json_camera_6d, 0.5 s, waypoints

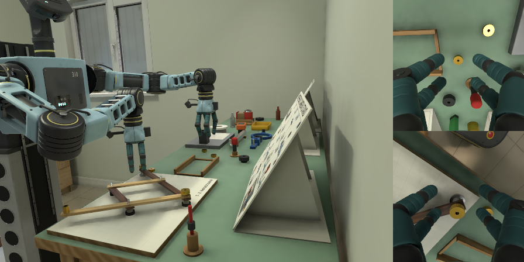R -198 111 942, 5 98 20, -24 -18 95, 52, tips 19 -35 131, 19 34 132, -19 34 131, -19 -34 131. L 43 5 1142, 5 98 20, 42 -20 89, 36, tips 19 26 131, 19 -26 131, -19 -26 131, -19 26 131. Base. Camera 326, -5 -98 -20
{"right": {"position": [-0.198, 0.111, 0.942], "rotation": [-0.970, 0.097, -0.222, -0.237, -0.182, 0.954], "gripper": 0.052, "thumb": [0.019, -0.035, 0.131], "index": [0.019, 0.034, 0.132], "middle": [-0.019, 0.034, 0.131], "ring": [-0.019, -0.034, 0.131]}, "left": {"position": [0.043, 0.005, 1.142], "rotation": [-0.909, -0.040, 0.416, 0.415, -0.201, 0.887], "gripper": 0.036, "thumb": [0.019, 0.026, 0.131], "index": [0.019, -0.026, 0.131], "middle": [-0.019, -0.026, 0.131], "ring": [-0.019, 0.026, 0.131]}, "base": [0.000, 0.000, 0.000]}

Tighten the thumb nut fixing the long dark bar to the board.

{"right": {"position": [-0.198, 0.110, 0.945], "rotation": [-0.356, 0.208, -0.911, -0.933, -0.018, 0.360], "gripper": 0.057, "thumb": [0.019, -0.036, 0.131], "index": [0.019, 0.037, 0.131], "middle": [-0.019, 0.037, 0.131], "ring": [-0.019, -0.037, 0.131]}, "left": {"position": [0.043, 0.006, 1.142], "rotation": [-0.909, -0.040, 0.416, 0.415, -0.201, 0.887], "gripper": 0.036, "thumb": [0.019, 0.026, 0.131], "index": [0.019, -0.025, 0.131], "middle": [-0.019, -0.025, 0.131], "ring": [-0.019, 0.026, 0.132]}, "base": [0.000, 0.000, 0.000]}
